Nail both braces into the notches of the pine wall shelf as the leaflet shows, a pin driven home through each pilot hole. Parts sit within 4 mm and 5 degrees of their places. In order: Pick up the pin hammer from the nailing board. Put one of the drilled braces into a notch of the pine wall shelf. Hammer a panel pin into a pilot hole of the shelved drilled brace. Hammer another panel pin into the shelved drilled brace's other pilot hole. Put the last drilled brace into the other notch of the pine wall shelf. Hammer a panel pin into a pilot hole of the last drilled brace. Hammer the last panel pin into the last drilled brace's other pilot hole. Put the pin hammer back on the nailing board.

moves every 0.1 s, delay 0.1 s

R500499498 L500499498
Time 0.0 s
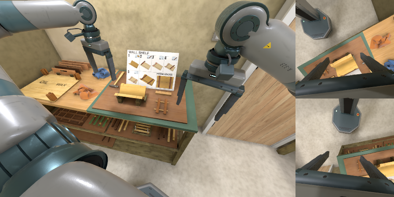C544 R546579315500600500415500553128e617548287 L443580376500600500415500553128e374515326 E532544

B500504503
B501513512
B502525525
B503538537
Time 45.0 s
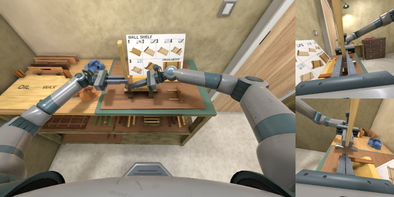C552 R472623368408539500499499600001e607584326 L473608368600501502502500400015e369607290 E500552

L501504499
L501507499
L501509500500500501500
L501512500500500503500
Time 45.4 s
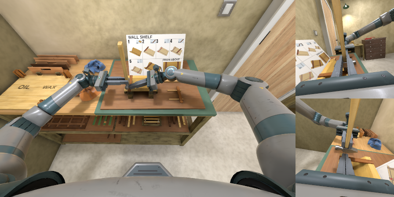C552 R472623368408539500499499600001e607585326 L473610369600500502502500400015e369608290 E500552

L501517500500500505500
L501521500499500507500
L501525500499500508500
L501528499499500509500
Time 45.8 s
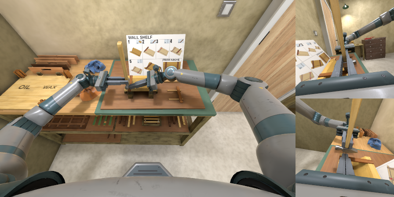C552 R472624369408539500500499600001e607585327 L472610370600501501501501400015e370609291 E500552

R502502500499499500508 L501529499499500510500
R502502500499499499490 L500526499
hold
R502502499500500499500
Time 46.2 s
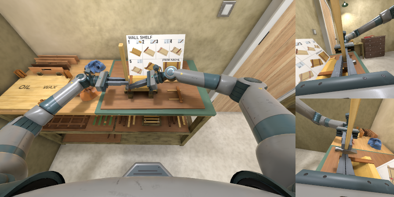C552 R472624370408539499499500600001e606586327 L472612370600503501501501400015e370608292 E500552

hold
hold
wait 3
L501519499498499506500
L501513500498499504500
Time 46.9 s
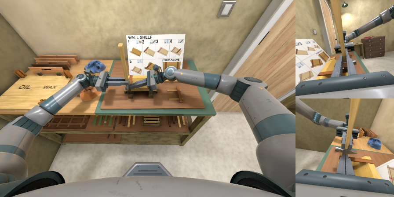C552 R472623370408539500500499600001e606585328 L472612370600502501501501400015e370609292 E500552

L501506499499499502500
L501499499499500500500
L501494499
L501489499500500500500
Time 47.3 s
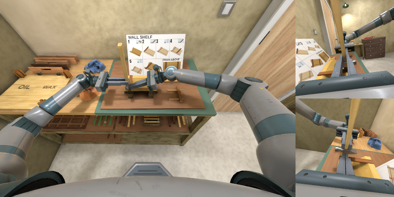C552 R472623369408539500499500600001e607585327 L472611369600501501501500400015e370609291 E500552

L502488498
L501491498
hold
hold
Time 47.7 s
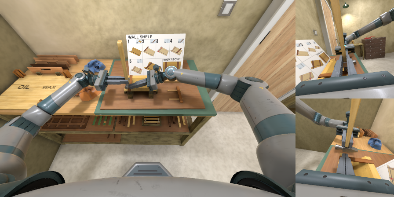C552 R472623368408539499499500600001e607585326 L473609368600502501501500400015e369608290 E500552

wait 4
L502499499
hold
hold
L501499499
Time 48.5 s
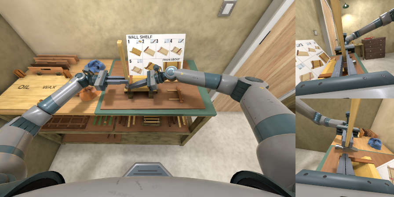C552 R472623368408539499499499600001e607585326 L473609368600501501501500400015e369608290 E500552

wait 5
R502502499500500499515
R502502499500500499509
R501503499500500499497
hold
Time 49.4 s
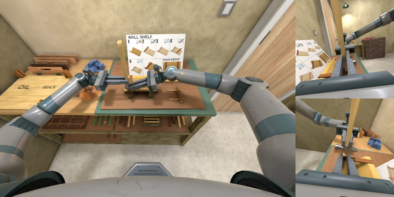C552 R472623368408539500499499600009e607584326 L473609368600501501501500400015e369608290 E500552

R501502499500500499497
R505502499
R511501499
R518497500500500497500 L501499499
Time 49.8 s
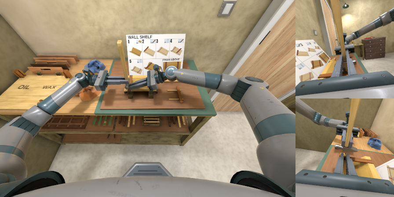C552 R472623368408539500499499600010e607584326 L473609368600501501501500400015e369608290 E500552

R524491500500500494500
R532481500500500489500
R537477498500500485500
R535477499501500485500 L502495499500500502500
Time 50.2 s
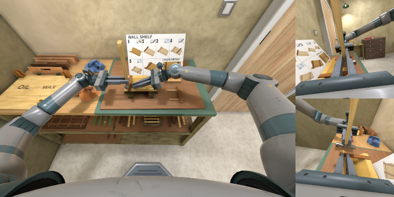C552 R480621368410544500499500600010e612578325 L473609368600501501501500400015e369608290 E500552

R528482499500500488500 L504492499500500505500
R517489499 L506487499500500510500
R508494499500499497500 L508484499500500514500
L507484499500500514500
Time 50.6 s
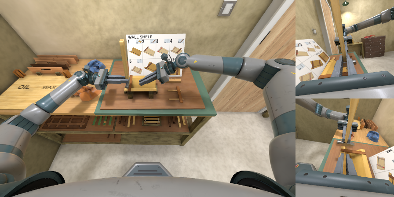C552 R490615369418557500500500600010e618563325 L474607368600506501501500400015e368605291 E500552

L505486499500500511500
L502492499
L501495499
hold
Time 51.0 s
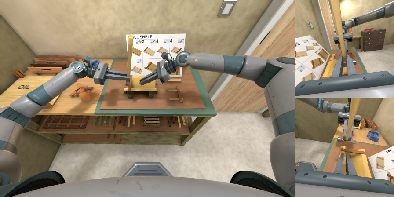C552 R490614369418557499499499600010e618562325 L475603368598521501501500400015e365596295 E500552

hold
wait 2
L504477498
L507450498
L511405500e495453523
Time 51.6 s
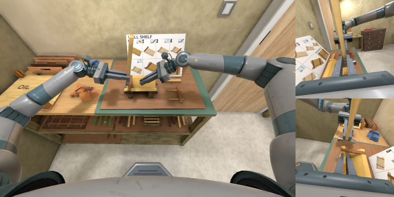C552 R490614369418557499499499600010e618562325 L476602368598521501501500400015e365595295 E500552

R501499498 L513382500e499441531
L507444502e502473517
L498544503e507524495
L491638503
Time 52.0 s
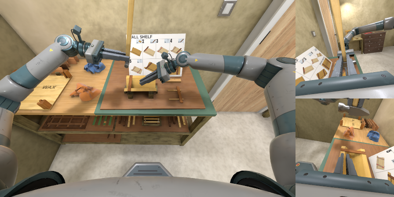C552 R490614368418557499499499600010e618562325 L479570369598522501501500400015e363579303 E500552

L487675502
L495602498
L506484497
L513394497e485441525
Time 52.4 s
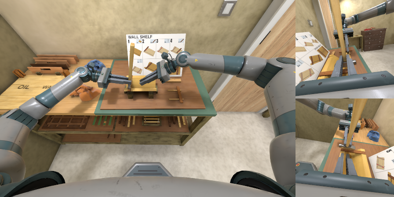C552 R490614368418557499499499600010e618562325 L477613370599516501501500400015e370603295 E500552

L516338501
L509373498
L499476496
L491585496
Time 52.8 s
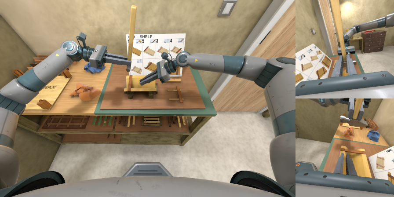C552 R490614368418557499499499600010e618562325 L480574370598522501501500400015e365581303 E500552

L486657500e514577470
L489655500
L499553497
L509432494
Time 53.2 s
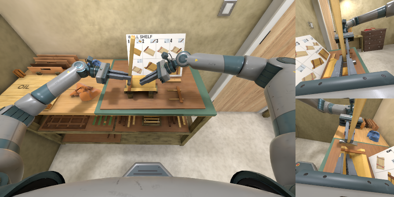C552 R490614369418557499499499600010e618562325 L477611370598520501501500400015e368600296 E500552

L514367494
L513334497e489418535
L505413494e494456517
L495523493
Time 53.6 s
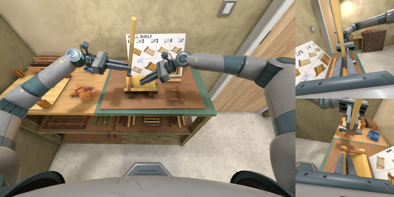C552 R490614368418557499499499600010e618562325 L480581370598522501502500400015e365585302 E500552

L487622495
L481665498
L486622498
L499513498e502504499
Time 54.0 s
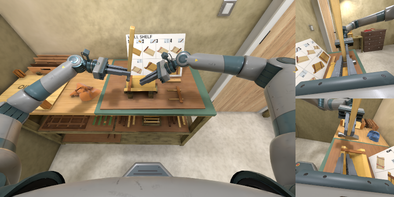C552 R490614369418557499499499600010e618562325 L477603369598520501501500400015e366596296 E500552

L510410500e489452522
L514353501
L511352500
L503446496
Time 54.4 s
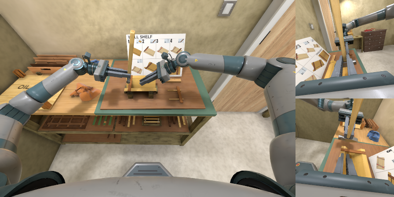C552 R490614368418557499499499600010e618562325 L478592370598521501502499400015e365590299 E500552

L495556495
L487642497e510569470
L483672498e519579468
L490596497
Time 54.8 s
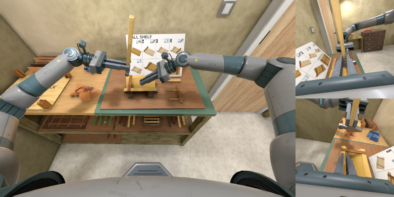C552 R490614369418557500499499600010e617562326 L477593369598521501501500400015e364592298 E500552

L503477495
L512395495
L517342501e487421536
L513378500e496441530
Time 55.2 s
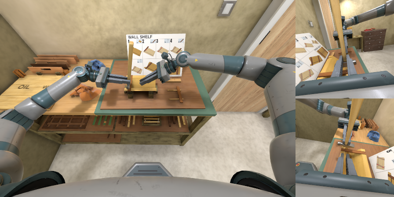C552 R490614369418557499499499600010e618562326 L476603369598520502502499400015e365596295 E500552

L504482500e503493507
L492589501
L482657503
L481643501
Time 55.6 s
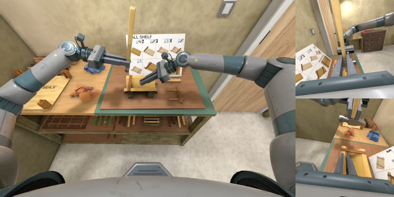C552 R490614369418557500499499600010e617562326 L478586370598522501501500400015e364587301 E500552

L494538498e504516493
L509421496
L516364496
L517336497
